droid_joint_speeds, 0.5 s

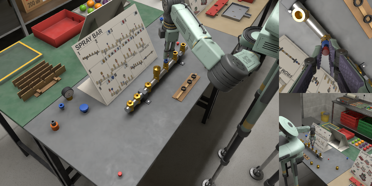R joints -91 111 67 121 -120 -97 -84, 554 145 136, 0 0 -100, -73 68 0, 13. Torso joints 618. Base. Camera 177 935 830, 37 -55 -75, -83 -56 0

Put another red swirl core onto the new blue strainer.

[0.00, -0.03, 0.04, 0.04, 0.04, 0.03, -0.01, 0.92, 0.000, 0.000, 0.000, 0.000]
